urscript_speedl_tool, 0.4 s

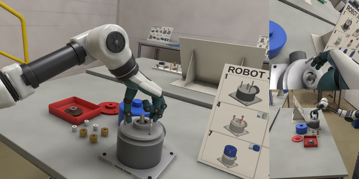R 39 259 520, -1 100 0, 93 1 36, 54, tips 15 12 125, 24 81 126, 6 81 125, -10 41 66, -21 39 60. Base. Camera 387, 3 33 94, 100 -8 0

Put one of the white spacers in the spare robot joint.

speedl(in_tool([0.000, -0.003, -0.070, 0.00, 0.00, 0.00]), a=5)
rq_move(111)
set_thumb([0.000, 0.000, 0.000])
set_index([0.000, 0.000, 0.000])
set_middle([0.000, 0.000, 0.000])
set_ring([0.000, 0.000, 0.000])
set_little([0.000, 0.000, 0.000])
set_base([0.000, 0.000, 0.000])
